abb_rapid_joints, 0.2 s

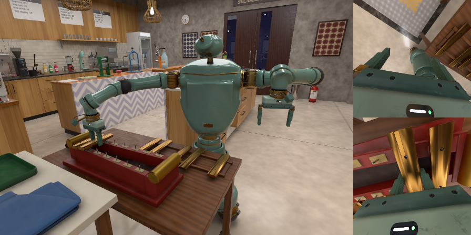R joints 98 63 -91 61 122 -102 49, 555 -544 130, -1 0 -100, -33 -94 0, 41. L joints 116 63 -94 113 138 -117 90, 468 299 242, -1 0 -100, 0 -100 0, 110. Torso joints 228. Base. Camera 1352 42 555, -93 -20 -32, -20 98 -3
T_ROB_R: MoveAbsJ [97.6,62.5,-90.6,60.7,121.8,-101.6,49.2], vmax, fine, tool0;
T_ROB_R: g_MoveTo 40.7;
T_ROB_L: MoveAbsJ [116.1,62.6,-93.8,113.5,138.2,-116.6,90.1], vmax, fine, tool0;
T_ROB_L: g_MoveTo 110.0;
Set_torso [227.9];
Set_base [0.0,0.0,0.0];

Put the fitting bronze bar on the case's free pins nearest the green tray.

T_ROB_R: MoveAbsJ [96.5,62.6,-90.5,60.9,121.1,-100.3,48.7], vmax, fine, tool0;
T_ROB_R: g_MoveTo 30.5;
T_ROB_L: MoveAbsJ [116.1,62.8,-93.7,113.6,138.2,-116.5,90.0], vmax, fine, tool0;
